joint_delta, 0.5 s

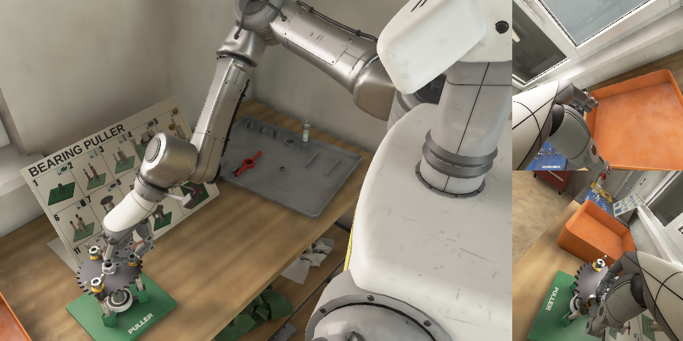R joints 93 48 -120 118 21 -22 79, 559 -21 148, 3 1 -100, 51 86 3, 7, tips 17 35 122, 19 67 123, 7 48 69, -11 46 62. L joints 35 63 -12 127 54 -100 51, 596 375 341, 0 0 -100, -99 -11 0, 104, tips 9 10 133, 25 -112 135, 6 -113 135, -11 -113 131. Torso joints 781. Base. Camera 88 408 854, 33 -70 -63, -91 -42 0

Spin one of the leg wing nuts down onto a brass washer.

R554514487526539509496512t499492500i499507501m500500509r500497508 L500500500501500500500500 B500500500
